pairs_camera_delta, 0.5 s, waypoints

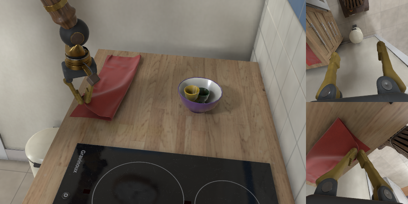R -202 -11 928, -3 78 63, -93 21 -30, 2. L -570 -294 955, -3 77 63, -99 -10 7, 100. Camera 640, 3 -77 -63

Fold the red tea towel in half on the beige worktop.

R: position x=-7 y=+28 z=+19 rotation rx=+0.1 ry=+0.0 rz=+0.0 grip=-2 | L: position x=+0 y=+0 z=+0 rotation rx=+0.0 ry=+0.0 rz=+0.0
